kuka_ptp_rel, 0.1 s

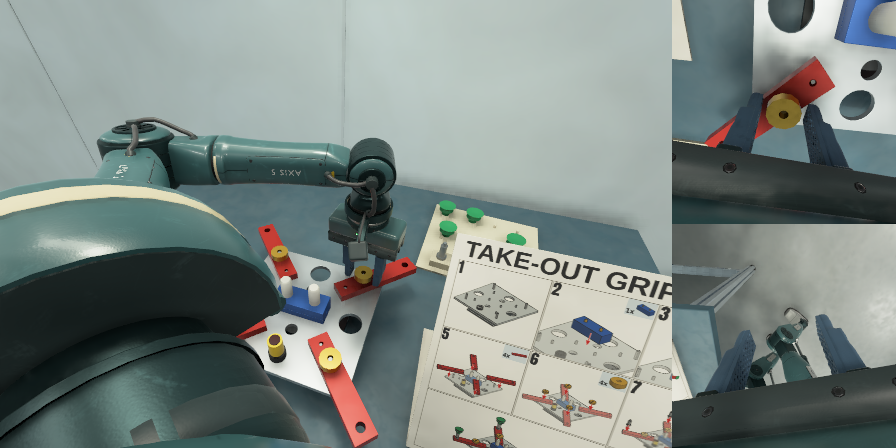R joints 98 97 -94 124 -89 93 -110, 310 -421 167, 0 0 -100, -68 -73 0, 60. L joints 54 74 -61 121 -101 89 -112, 366 327 92, 0 0 -100, -40 91 0, 41. Torso joints 405. Base. Head 50 40. Camera 84 65 523, 49 59 -64, 76 -64 0

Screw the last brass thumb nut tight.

L: PTP_REL {A1 -0.50, A2 -0.10, A3 0.58, A4 -0.01, A5 -0.18, A6 0.15, A7 11.78}
